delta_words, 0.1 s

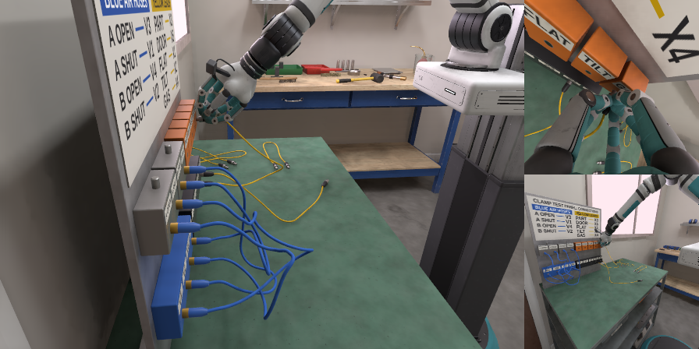R -132 235 802, -69 71 11, 15 -1 99, 3, tips 0 -8 144, 10 -3 144, 3 5 143, -5 13 146, -11 -8 146. Base. Camera 520, 0 45 90, 100 -1 0

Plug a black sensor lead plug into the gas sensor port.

R left 3 up 1 away 1 ccw 1 tipleft 4 close 3t500509494i484505489m492489491r509480486l519512487 B500500500
